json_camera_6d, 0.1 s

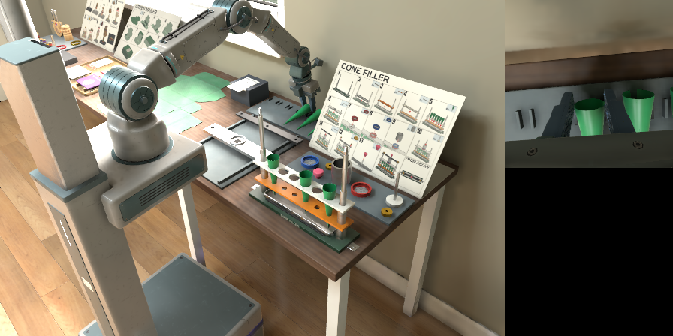R 214 -236 1679, 26 67 69, 67 39 -63, 34. Base. Camera 832, -7 -81 -58
{"arm": {"position": [0.214, -0.236, 1.679], "rotation": [0.695, -0.630, 0.347, 0.669, 0.389, -0.633], "gripper": 0.034}, "base": [0.000, 0.000, 0.000]}

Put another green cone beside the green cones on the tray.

{"arm": {"position": [0.202, -0.242, 1.659], "rotation": [0.692, -0.631, 0.350, 0.672, 0.387, -0.631], "gripper": 0.030}, "base": [0.000, 0.000, 0.000]}
